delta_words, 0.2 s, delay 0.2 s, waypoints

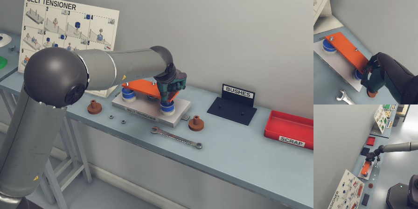R -4 685 851, 0 100 -1, 31 1 95, 1, tips 18 34 105, 18 58 108, 7 43 67, -10 40 60, -21 39 54. Base. Camera 1641, -4 64 77, 100 6 0

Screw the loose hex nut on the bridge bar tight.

R left 2 near 1 cw 25 close 1t500509496i502489494m500500497r500500499l500501498 B500500500
